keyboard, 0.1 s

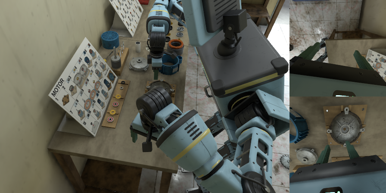R 62 799 890, 0 100 -1, 2 -1 -100, 50. L 26 647 375, 0 100 0, -91 0 42, 110. Base. Camera 927, 0 74 67, 100 -1 0

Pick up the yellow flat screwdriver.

R> a15 r1 w21 q4
